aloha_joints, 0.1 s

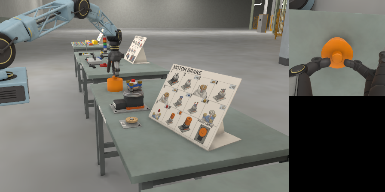R joints -36 64 12 53 -12 64 -36, 736 592 106, 0 0 -100, 13 99 0, 36, tips 0 -29 157, 30 123 158, 0 29 160, -30 123 158. Torso joints 530. Base. Camera 186 -1097 472, 40 87 -28, 91 -42 0
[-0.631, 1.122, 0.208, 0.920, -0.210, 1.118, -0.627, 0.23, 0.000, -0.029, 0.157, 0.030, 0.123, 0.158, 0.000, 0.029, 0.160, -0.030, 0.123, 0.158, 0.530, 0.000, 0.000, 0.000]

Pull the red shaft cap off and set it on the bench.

[-0.600, 1.043, 0.212, 1.019, -0.207, 1.099, -0.640, 0.18, 0.000, -0.027, 0.157, 0.030, 0.125, 0.156, 0.000, 0.024, 0.160, -0.030, 0.125, 0.156, 0.530, 0.000, 0.000, 0.000]
